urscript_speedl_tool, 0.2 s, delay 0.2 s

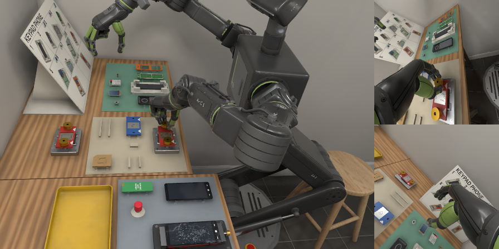R -198 435 925, 0 100 0, -92 0 -39, 62, tips 15 8 124, 24 85 125, 7 85 125, -10 41 66, -21 39 60. L 3 609 806, -4 100 1, 60 3 -80, 17, tips 16 -32 124, 24 -64 125, 7 -64 125, -10 -43 56, -22 -42 50. Camera 656, 7 60 80, 99 -12 0

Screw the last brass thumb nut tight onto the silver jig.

speedl(in_tool([0.000, 0.000, 0.000, 0.00, 0.00, 0.00]), a=5) # right
rq_move(88) # right
set_thumb([0.000, 0.000, 0.000]) # right
set_index([0.000, 0.000, 0.000]) # right
set_middle([0.000, 0.000, 0.000]) # right
set_ring([0.000, 0.000, 0.000]) # right
set_little([0.000, 0.000, 0.000]) # right
speedl(in_tool([-0.004, -0.004, -0.003, 0.01, 0.02, 0.62]), a=5) # left
rq_move(249) # left
set_thumb([0.000, 0.000, 0.000]) # left
set_index([0.000, 0.000, 0.000]) # left
set_middle([0.000, 0.000, 0.000]) # left
set_ring([0.000, 0.000, 0.000]) # left
set_little([0.000, 0.000, 0.000]) # left
